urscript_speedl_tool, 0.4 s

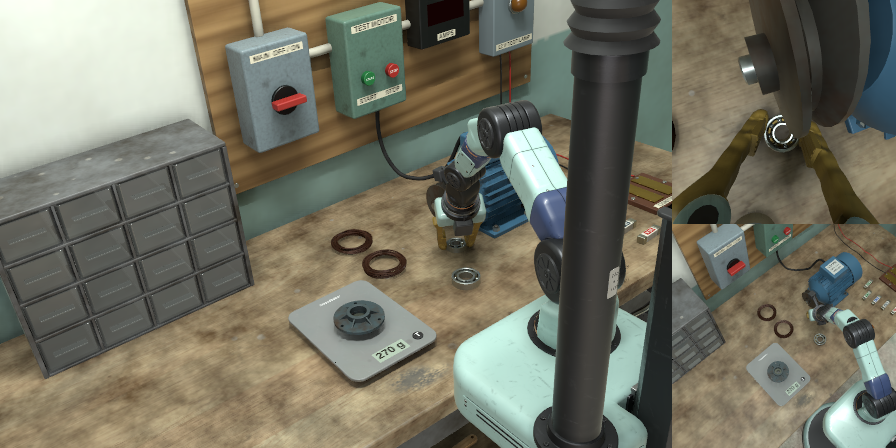R 156 737 1162, -2 88 47, 100 0 4, 36. Camera 758, -5 50 86, 99 11 0

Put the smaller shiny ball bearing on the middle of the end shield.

speedl(in_tool([-0.001, 0.000, -0.106, 0.00, 0.00, 0.00]), a=5)
rq_move(189)
